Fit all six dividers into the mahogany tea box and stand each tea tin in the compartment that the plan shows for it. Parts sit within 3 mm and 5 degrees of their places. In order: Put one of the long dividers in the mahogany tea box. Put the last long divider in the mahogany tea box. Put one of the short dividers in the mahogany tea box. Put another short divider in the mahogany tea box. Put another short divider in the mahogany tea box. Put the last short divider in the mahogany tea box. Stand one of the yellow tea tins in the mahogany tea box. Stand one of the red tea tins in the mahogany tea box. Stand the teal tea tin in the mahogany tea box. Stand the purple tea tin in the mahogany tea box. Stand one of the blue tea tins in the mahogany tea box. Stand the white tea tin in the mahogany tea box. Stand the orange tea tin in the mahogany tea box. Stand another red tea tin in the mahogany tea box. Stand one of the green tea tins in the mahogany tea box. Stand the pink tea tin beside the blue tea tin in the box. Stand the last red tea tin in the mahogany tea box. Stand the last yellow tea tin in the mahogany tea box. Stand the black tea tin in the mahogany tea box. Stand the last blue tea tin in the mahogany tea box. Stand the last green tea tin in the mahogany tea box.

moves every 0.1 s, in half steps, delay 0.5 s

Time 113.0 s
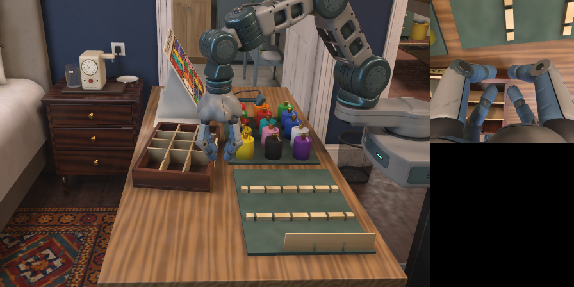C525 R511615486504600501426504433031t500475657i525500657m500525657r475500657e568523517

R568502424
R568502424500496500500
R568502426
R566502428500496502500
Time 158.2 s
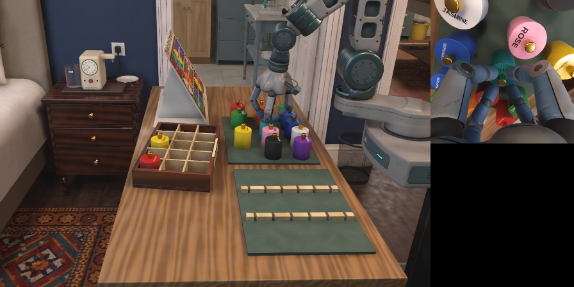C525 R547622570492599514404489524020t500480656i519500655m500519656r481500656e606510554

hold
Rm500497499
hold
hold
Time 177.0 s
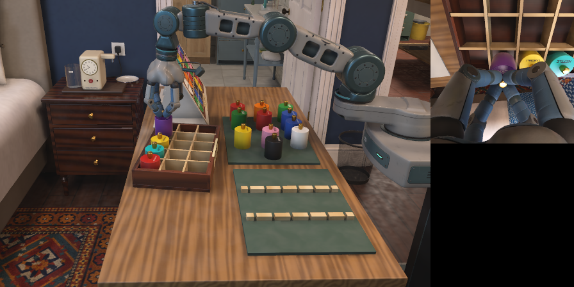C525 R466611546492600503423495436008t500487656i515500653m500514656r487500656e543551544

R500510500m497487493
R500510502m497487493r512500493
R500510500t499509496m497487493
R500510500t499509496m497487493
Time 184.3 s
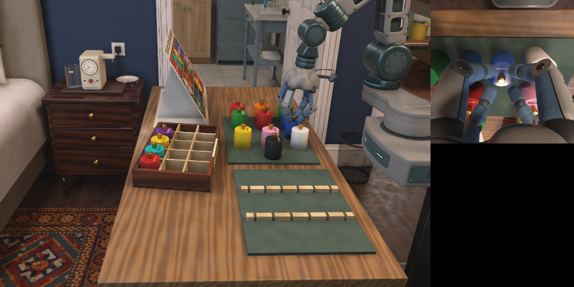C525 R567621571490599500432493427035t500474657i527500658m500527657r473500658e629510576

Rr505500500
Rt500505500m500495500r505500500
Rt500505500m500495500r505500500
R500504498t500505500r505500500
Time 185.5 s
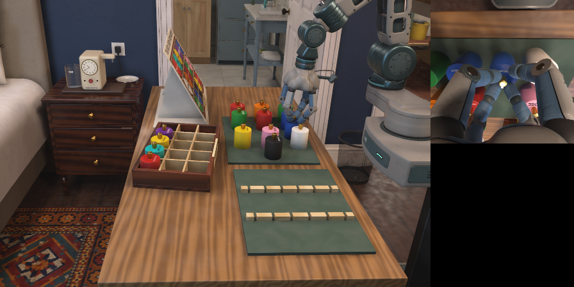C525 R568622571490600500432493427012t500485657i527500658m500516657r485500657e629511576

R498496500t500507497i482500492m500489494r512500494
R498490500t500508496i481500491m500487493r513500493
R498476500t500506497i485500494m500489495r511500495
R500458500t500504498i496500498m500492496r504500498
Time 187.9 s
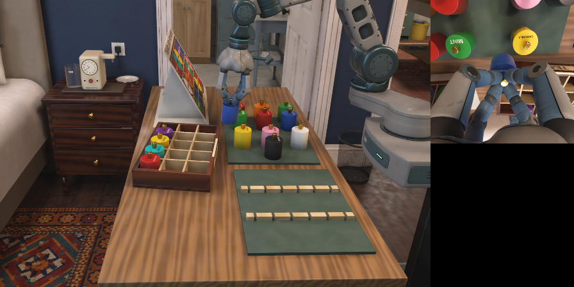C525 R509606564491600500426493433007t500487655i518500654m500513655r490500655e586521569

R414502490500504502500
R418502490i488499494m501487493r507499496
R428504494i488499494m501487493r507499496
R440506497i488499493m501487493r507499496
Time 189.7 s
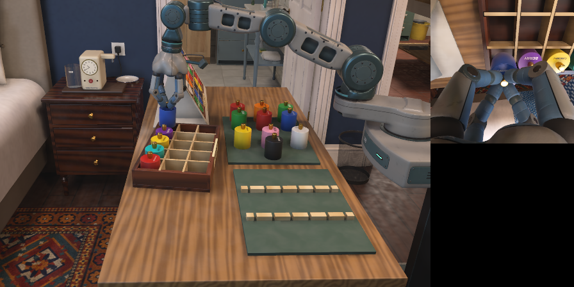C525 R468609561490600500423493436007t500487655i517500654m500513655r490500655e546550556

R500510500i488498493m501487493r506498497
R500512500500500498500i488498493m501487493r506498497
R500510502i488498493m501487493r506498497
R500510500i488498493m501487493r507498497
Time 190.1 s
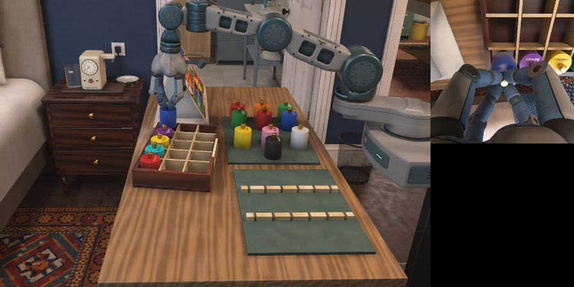C525 R468610561493600500423495436007t500487655i517500654m500513655r490500655e544553556

R500510498i488498493m501487493r507498497
R500510500i488498493m501487493r506498497
R500510502i488498493m501487493r506498497
R500510502i488498493m501487493r506498497
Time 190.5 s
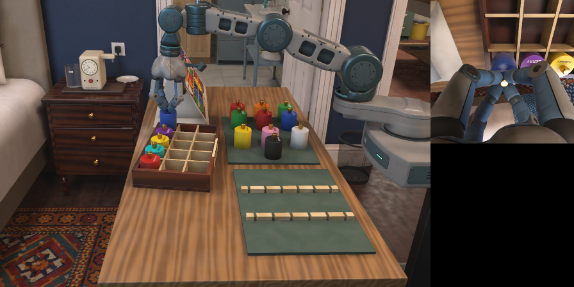C525 R468613562494600500423495437007t500487655i517500654m500513655r489500655e543555556

R500510500i487498493m501487493r506498497
R500510498i487498493m501487493r506498497
R500510500i487498493m501487493r506498497
R500510500i487498493m501487493r506498497
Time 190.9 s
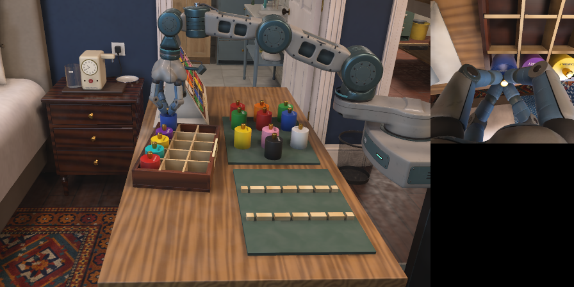C525 R468615562494600500423495436007t500487655i517500654m500513655r490500655e544555556

R500510500500500498500i487498493m501487493r506498497
R500510500i487498493m501487493r506497497
R500510500i487498493m501487493r506497497
R500510500i487498493r506497497
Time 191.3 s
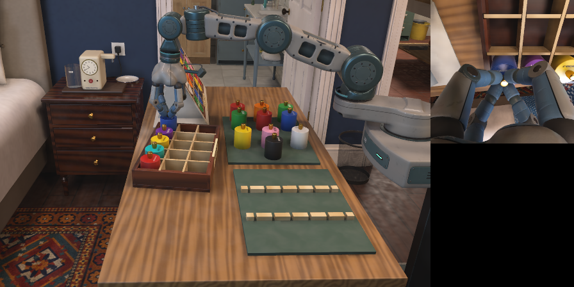C525 R468617562494600500423495437007t500487655i517500654m500513655r490500655e544555556

R500510500i487498493r506497497
R500508498i487498493r506497497
Ri487498493r506497497
Ri487498493r506497497
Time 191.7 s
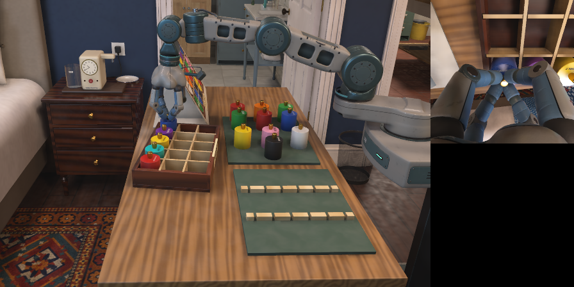C525 R468620561495600500423496436007t500487655i517500654m500513655r490500655e543556556

Ri487498493r506497497
Ri487498493r506497497
Rt500504498i493499497m500494497r503499499
Rt500501500i500500499m500499500r501500500
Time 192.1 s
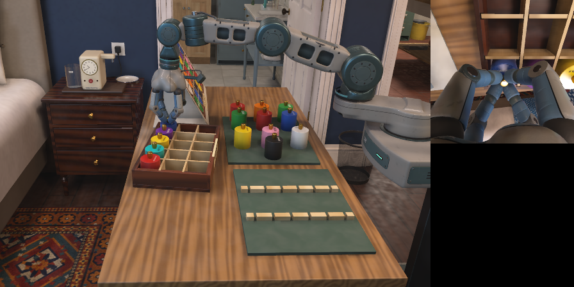C525 R468622561495600500423496436007t500487655i517500654m500513655r490500655e543556556

Rt500498500i502500500m500502500r498500500
Rt500496500i504500500m500504500r496500500
Rt500490500i509500501m500509500r487500500
Rt500489501i512500502m500511501r487500501
Ri508500503r489500502
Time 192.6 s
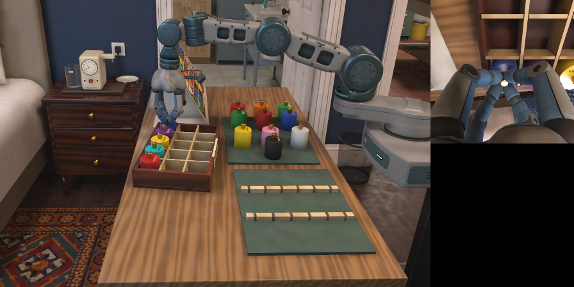C525 R468621561495600500423496436008t500487656i518500654m500514656r489500655e543556556

Rt500496501i502500502m500505501
Rt500497501i497500501m500502501r497500501
Ri497500501
R500498502
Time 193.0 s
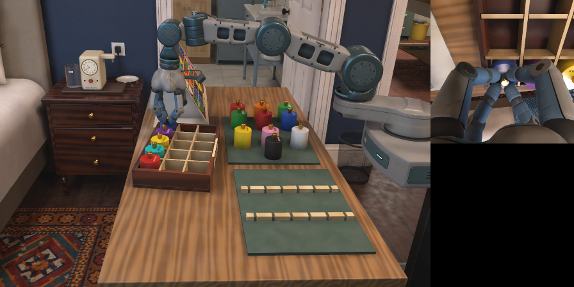C525 R468621562495600500423496437027t500477656i528500655m500523656r478500656e543556556

R500494502i497500500
R500490502
R500484500
R504476498500498500500i501500500
R512468498500496500500i501500500
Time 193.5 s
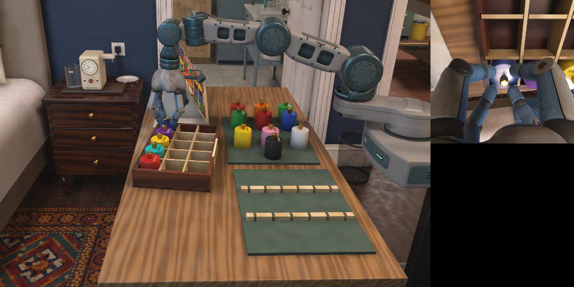C525 R468621561495600500423496436034t500473657i528500657m500526657r474500657e543556556

R532468499500488500500e530458517
R558474497502478498500
R578480496502470498500
R584486492500464498500
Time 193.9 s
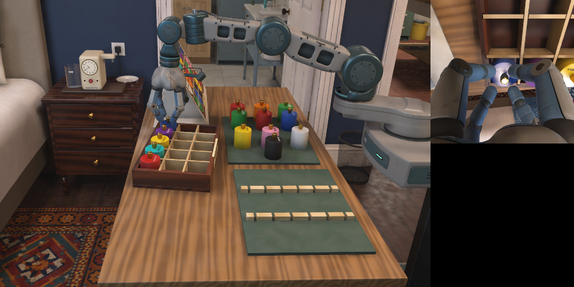C525 R468619562495600500423496436035t500473657i526500657m500527657r474500657e543555556

R584492494500462498500
R580496496500462498500
R576498496500462498500e561464523
R572498496500462496500
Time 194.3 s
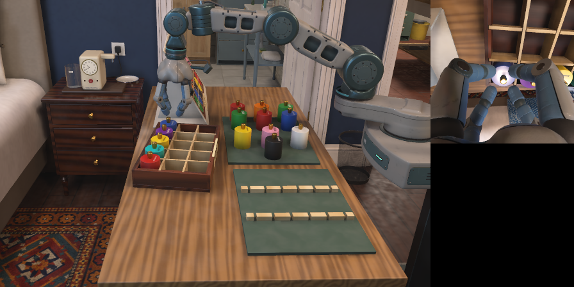C525 R476613561495600501431497428035t500473657i527500657m500527657r474500657e554542559

R572500496500464496500
R570500494500464498500
R570498494500462498500
R572498496500462496500
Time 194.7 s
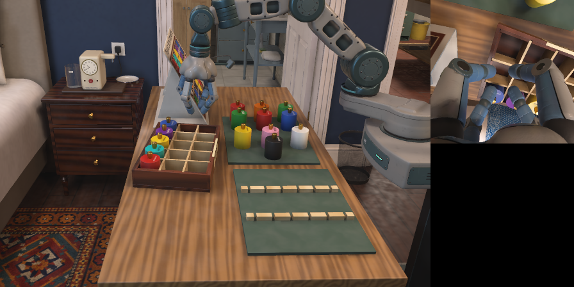C525 R494611560495600500453498412035t500473657i527500657m500527657r474500657e569531564

R570500494502464496500
R570500494502464498500
R572500494500464498500
R574500496500462498500
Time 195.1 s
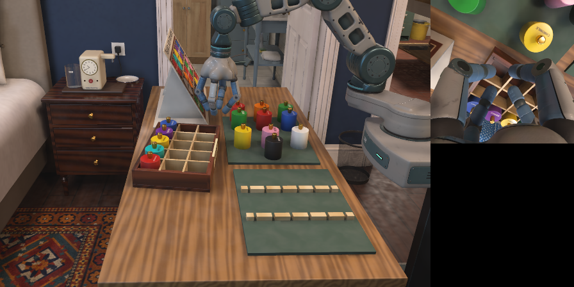C525 R509611559496600499480499402035t500473657i527500657m500527657r474500657e582524567

R572500494500462498500
R572498494500464498500
R572498496502464496500
R572500496502462496500
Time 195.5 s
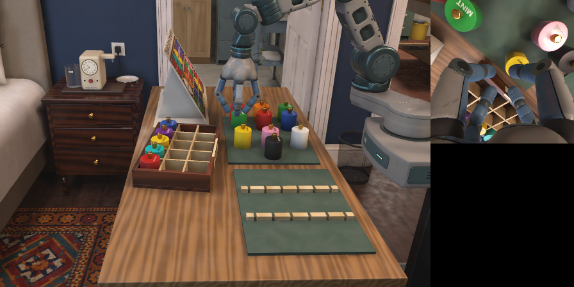C525 R524611557497600499507500400035t500473657i527500657m500527657r474500657e594519568

R572500494500462498500
R572500494500464498500
R570502496502466498500
R564506496502470498500
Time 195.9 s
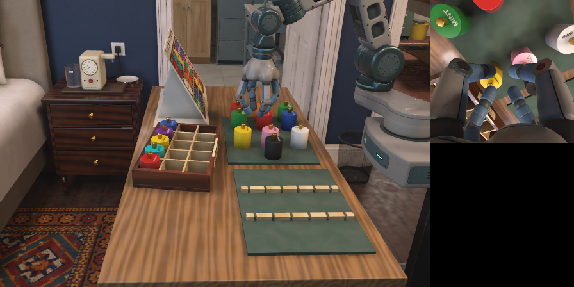C525 R540611556498600499534500406035t500473657i527500657m500527657r474500657e607515570

R556512497500476498500
R546518497500482498500
R536518497500488498500
R528514497500492498500
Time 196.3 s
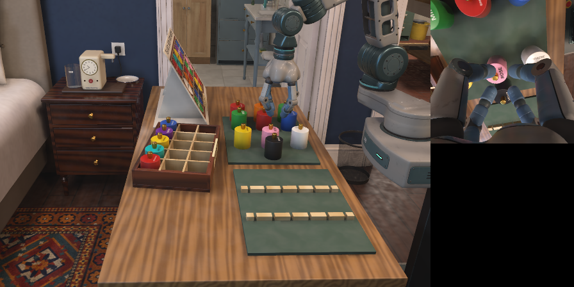C525 R556611555499600500559500419035t500473657i527500657m500527657r474500657e619512572

R518510498500494498500
hold
hold
R500498500
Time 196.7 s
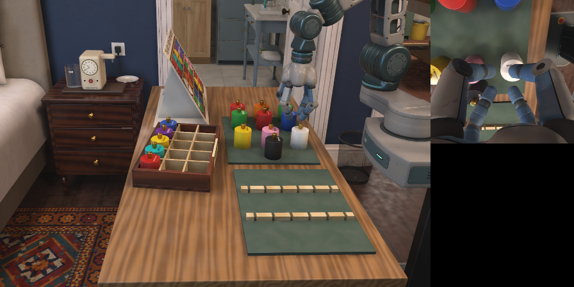C525 R567614555499600500571501430035t500473657i527500657m500527657r474500657e626511573

hold
R500500500
hold
R500504498
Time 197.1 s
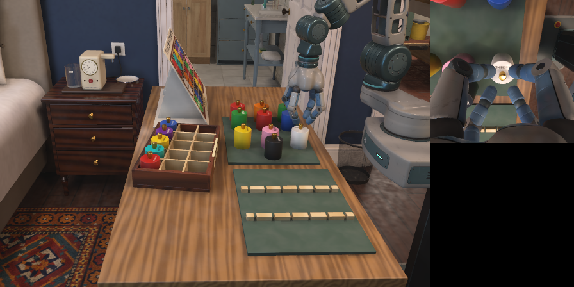C525 R570616554500600500574500433035t500473657i527500657m500527657r474500657e627511574

R502508498
R502516496
R502522496
R502524498
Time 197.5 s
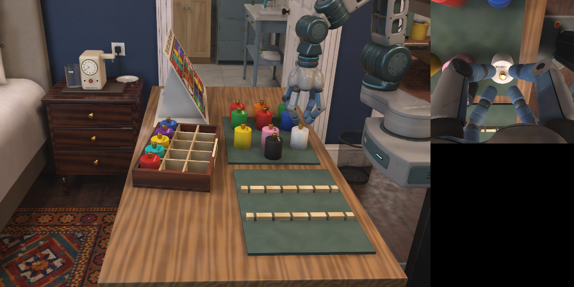C525 R570616554500600500574500432035t500473657i527500657m500527657r474500657e627511574

R500520498
R500512500
R500506500
hold
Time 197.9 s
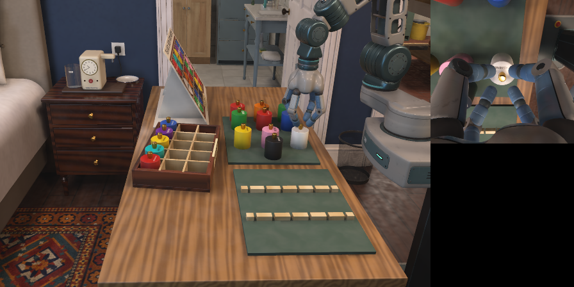C525 R570619554501600500574500432035t500473657i527500657m500527657r474500657e625511573

hold
Rt500504500i495500500m500495500r505500500
hold
Rt500502500i495500500m500495500
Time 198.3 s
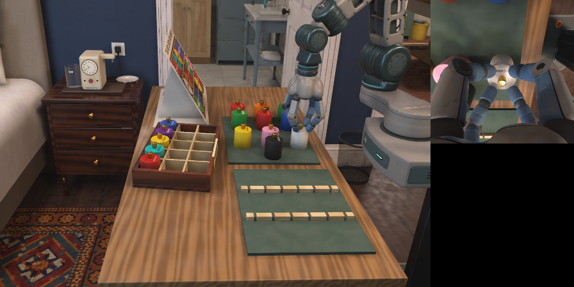C525 R570622553501600500574500432035t500473657i527500657m500527657r474500657e623511572

Rt500502499i496500498m500497498r503500498
Rt500504498i492500496m500493496r507500496
hold
Rt500504498i493500497m500494497r507500497
Rt500503499i495500498m500495498r505500498
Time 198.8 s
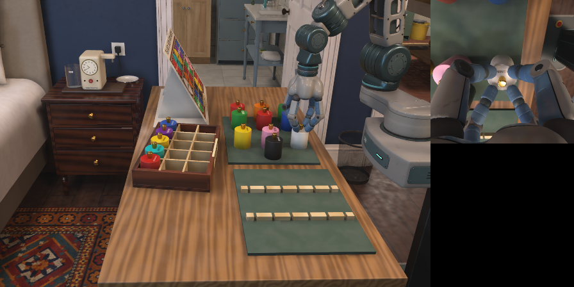C525 R570622553500600500574500432028t500476657i525500658m500523658r476500658e623511572

Rt500497501i504500502m500505502r495500502
Rt500501500i499500500m500499500r501500500
Rt500505498i492500496m500493497r507500497
Rt500509496i487500493m500487494r513500494
Rt500499502i504500503m500504503r496500503
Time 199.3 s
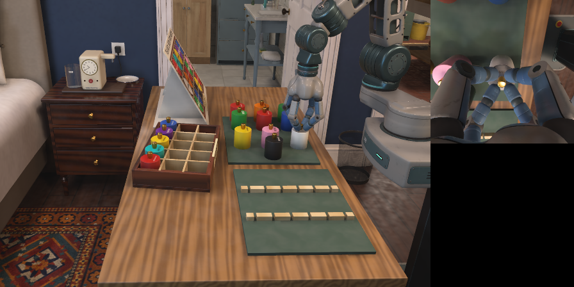C525 R570622553501600500574500432017t500480655i517500654m500516654r483500654e623511572

Rt500496502i502500501m500504502r498500501
Rt500501500i495500498m500497499r504500498
R500500500t500508496i486500493m500487494r513500493
Rt500506497i490500496m500490496r510500496
Rt500506497i489500494m500490495r511500494
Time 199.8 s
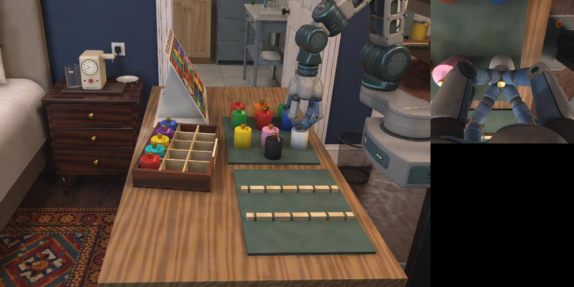C525 R570622553501600500574500432010t500484654i514500653m500513653r486500653e623511572

hold
Rt500505498i489500494r511500494
hold
hold
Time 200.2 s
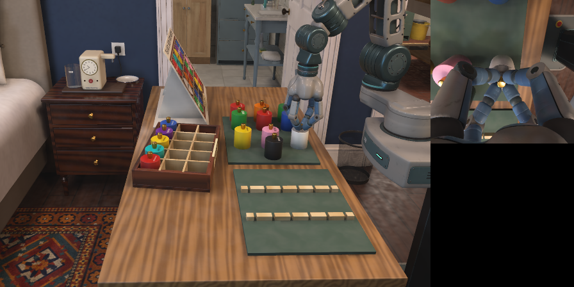C525 R570622553501600500574500432009t500484654i514500654m500512654r486500654e623511572

hold
hold
R500492500
R500482500
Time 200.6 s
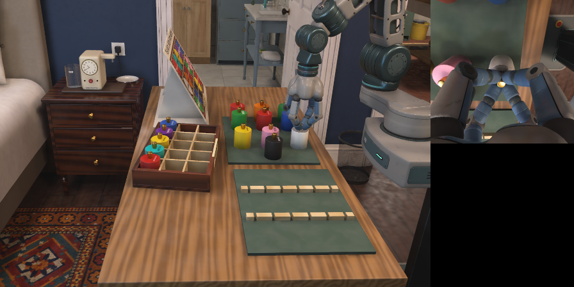C525 R570622553501600500574500432009t500484654i514500654m500512654r486500654e623511572

R500462500
R498444500
R498432500
R496432496500502500500
R482440488500506500500
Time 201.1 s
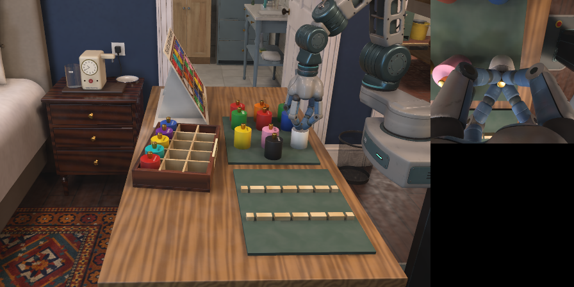C525 R570621553500600500574500432009t500484654i514500654m500512654r486500654e624511573

R465454479500514500500
R451474467500522498500
R441488461500530500500
R435496456500534500500
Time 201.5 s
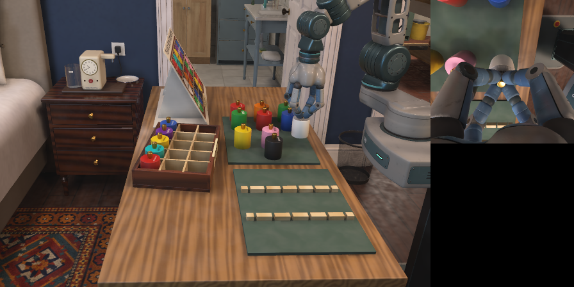C525 R570609553500600500574500432009t500484654i514500654m500512654r486500654e631510575

R433498454500536500500
R431500454500538500500
R431500456500538502500e435520470
R433500458500536502500
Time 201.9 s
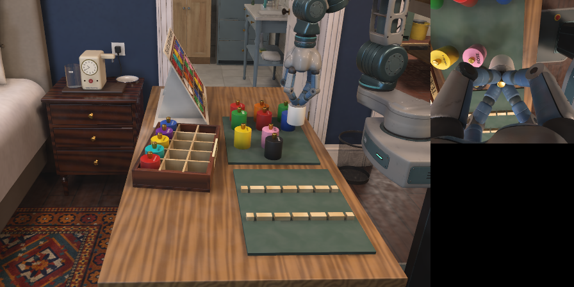C525 R562600548500600500565500424009t500484655i514500654m500512654r486500654e623511572

R437500460500536502500
R433500458500536502500
R431500456500536502500
R433500456500536502500
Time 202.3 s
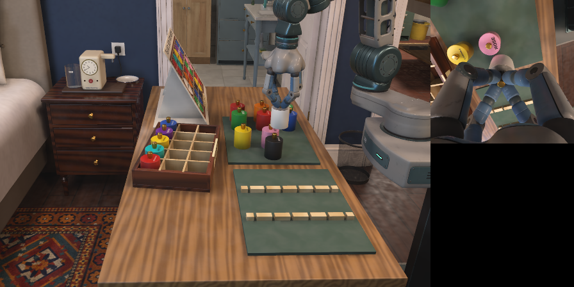C525 R546600537501600500538500408009t500484655i514500654m500512654r486500654e608513565

R433500456500536502500
R433500456500538502500
R433500456500538502500
R433500456500536502500
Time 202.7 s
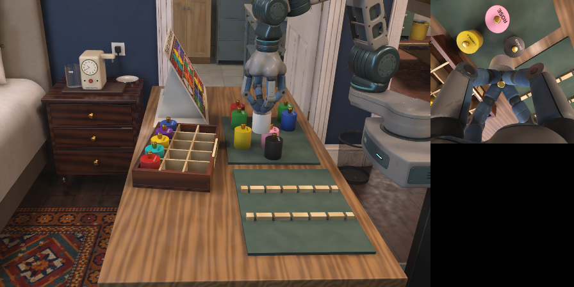C525 R531600528500600501512501401009t500484655i513500654m500512654r486500654e595517558

R433500456500536502500
R433500456500538502500e441538457
R433502458500538502500
R433502458500536502500
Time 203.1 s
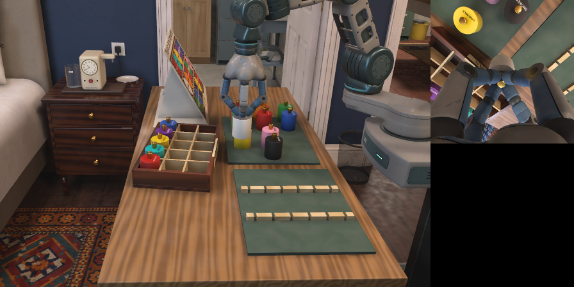C525 R517600519500600501484501401009t500484655i513500654m500512654r486500654e581522549

R435504458500536502500
R443514459500536502500i489500494
R449524467500538502500
R453530473500534502500
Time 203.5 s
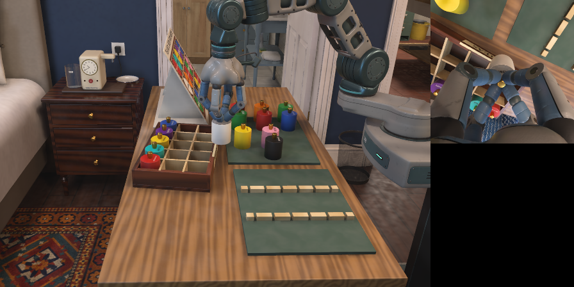C525 R504600511500600501460501408009t500484655i513500654m500512654r486500654e567530539

R457532477500530502500
R456524487500520502500
R456516495500510502500
R462510499
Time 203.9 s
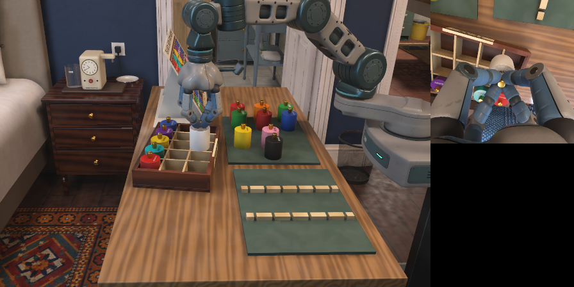C525 R491602502501600501437501422009t500484655i513500654m500512654r486500654e556539529

R474506501t500504498
R488502502
hold
hold
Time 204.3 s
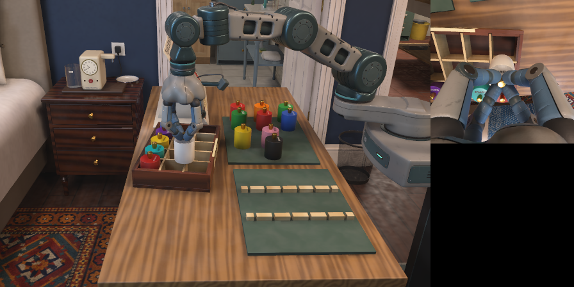C525 R480608498501600501423501436009t500484655i513500654m500512654r486500654e548548521

hold
hold
R502502500500500502500
R504504498
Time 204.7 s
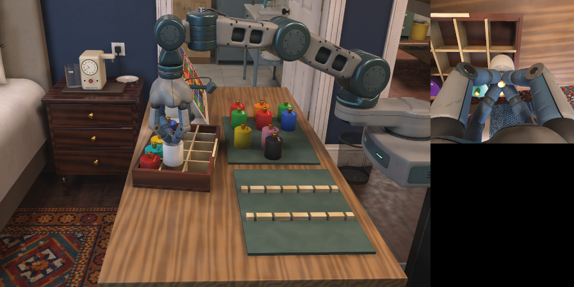C525 R477609499500600501423501436009t500484655i513500654m500512654r486500654e546549517

R504506498502500502500
R502506498
R502508496
R502510502
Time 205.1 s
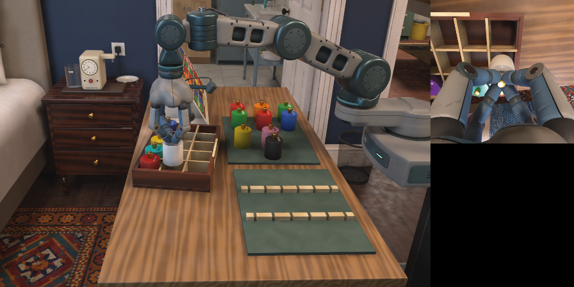C525 R477609498500600501423501436009t500484655i513500654m500512654r486500654e546549517

R500510502
R498510500
R500510500e498512512
R500510500498500500500
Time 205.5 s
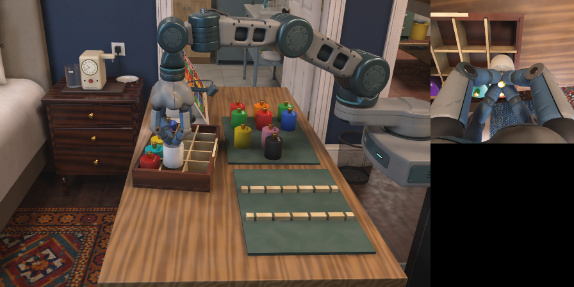C525 R477611498499600502423500436009t500484655i513500654m500512654r486500654e547548517

R500510502
R500510500
R500510498
R500510500
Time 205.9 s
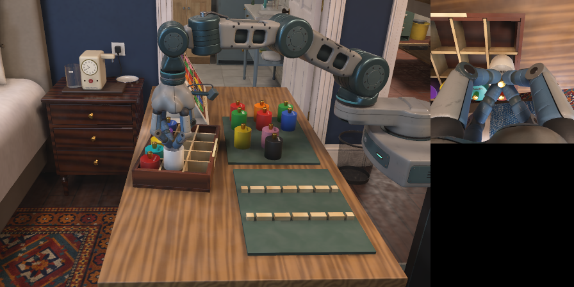C525 R477613498499600502423500436009t500484655i513500654m500512654r486500654e547549518

R500510502
R500510500
R500508500
R500508500
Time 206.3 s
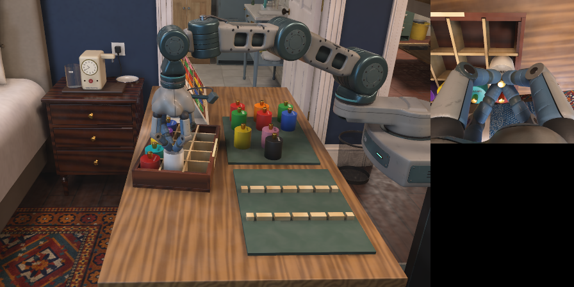C525 R477616498499600502423500436009t500484655i513500654m500512654r486500654e546551520

R500510500
R500510500
R500510500
R500510500
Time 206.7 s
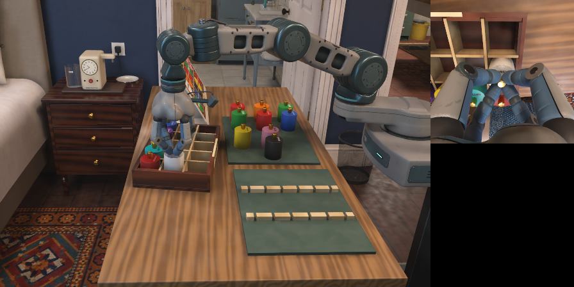C525 R477618498499600502423500436009t500484655i513500654m500512654r486500654e546552521

R500508500i488500494
R500504500
hold
hold
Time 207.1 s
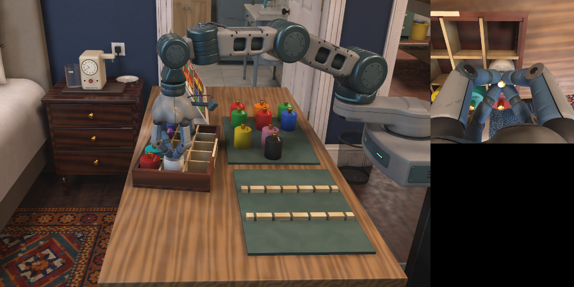C525 R477620498499600501423500436009t500484655i513500654m500512654r486500654e546552521

R500500502
Rt500503499i491500495m500493496r509500496
R500500502t500501500i497500499m500498499r503500499
Rt500499500i501500500m500501500r499500500
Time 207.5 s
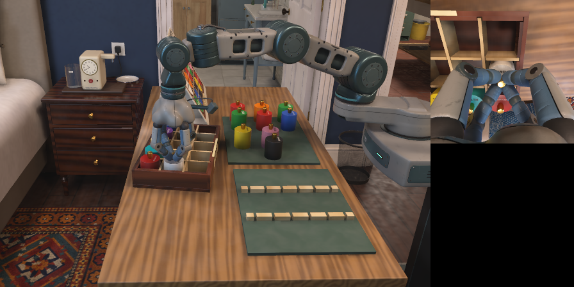C525 R477621498499600501423500436009t500484655i513500654m500512654r486500654e546553521

Rt500497500i503500500m500503500r497500500
Rt500495500i505500500m500505500r495500500
Rm500504500
Rt500498500
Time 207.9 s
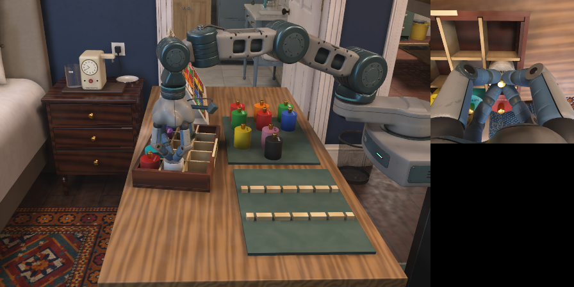C525 R477621498499600501423500436010t500484655i514500655m500513654r485500655e546553521

Rt500498501i504500501m500505501r497500501
Rt500497501i506500502m500506502r495500502
Rt500496502i506500502m500507503r495500502
R500498500t500496501i505500502m500506502r495500502
